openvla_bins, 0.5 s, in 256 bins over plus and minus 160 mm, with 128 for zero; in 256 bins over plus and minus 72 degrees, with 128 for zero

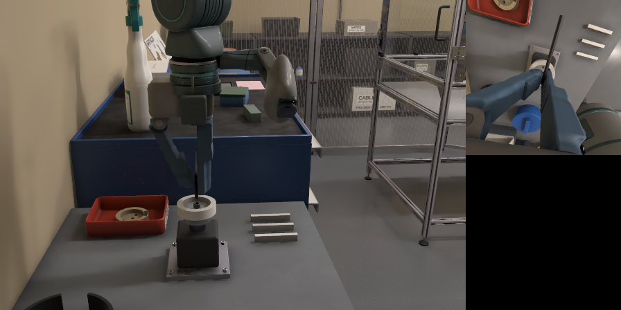R -49 40 667, 1 94 35, 100 -1 1, 4. Camera 392, 0 -94 -34

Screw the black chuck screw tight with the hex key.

128 131 129 128 121 126 0
